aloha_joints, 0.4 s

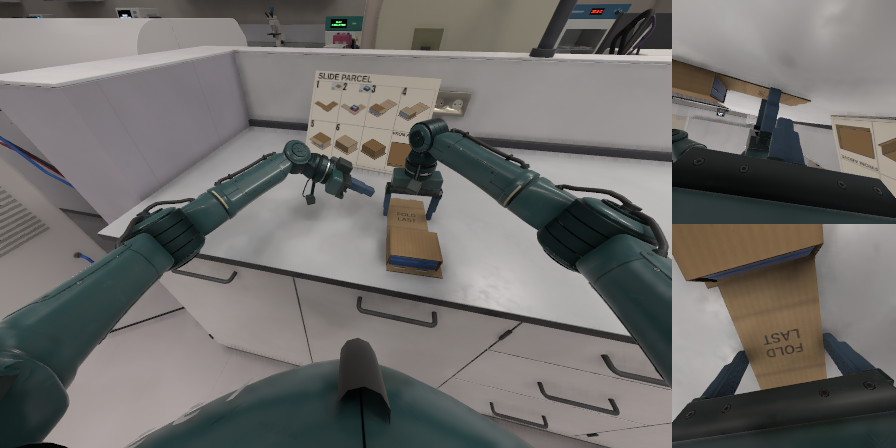R joints 78 19 -71 59 72 -97 42, 595 -147 912, 0 0 -100, 9 100 0, 103. L joints 69 16 -62 56 113 -58 -62, 616 -40 962, 10 -88 -47, 99 12 0, 0. Torso joints 368. Base. Camera 112 7 1302, 73 6 -68, 8 -100 0
[1.200, 0.273, -1.083, 0.981, 1.965, -1.015, -1.088, 0.00, 1.370, 0.327, -1.239, 1.023, 1.265, -1.696, 0.731, 0.94, 0.368, 0.000, 0.000, 0.000]

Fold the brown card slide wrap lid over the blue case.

[1.199, 0.273, -1.084, 0.982, 1.964, -1.015, -1.087, 0.00, 1.359, 0.384, -1.235, 1.160, 1.226, -1.662, 0.799, 0.91, 0.368, 0.000, 0.000, 0.000]
